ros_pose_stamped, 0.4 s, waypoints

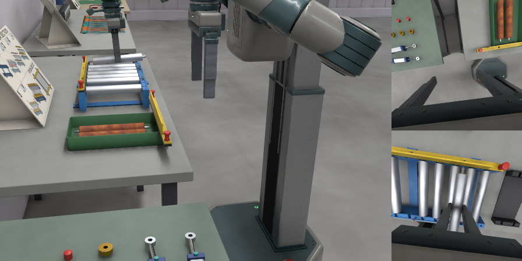R 521 -311 126, -6 -1 -100, 0 -100 1, 31. L 347 520 258, 0 0 -100, 0 -100 0, 128. Base. Camera 551 1462 544, -18 -90 -39, -98 19 1
right_pose: {position: {x: 0.5212, y: -0.3114, z: 0.1260}, orientation: {x: 0.999, y: -0.001, z: -0.032, w: 0.004}}
right_gripper: {position: 0.0313}
left_pose: {position: {x: 0.3467, y: 0.5197, z: 0.2579}, orientation: {x: 1.000, y: 0.001, z: -0.001, w: 0.000}}
left_gripper: {position: 0.1280}
base: {forward: 0.0000, left: 0.0000, turn_left: 0.000}

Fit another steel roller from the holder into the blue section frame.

right_pose: {position: {x: 0.5212, y: -0.1350, z: 0.1143}, orientation: {x: 0.998, y: 0.001, z: -0.068, w: 0.000}}
right_gripper: {position: 0.0013}
left_pose: {position: {x: 0.3466, y: 0.5206, z: 0.2573}, orientation: {x: 1.000, y: 0.001, z: 0.000, w: 0.000}}
base: {forward: -0.0001, left: 0.0000, turn_left: 0.000}
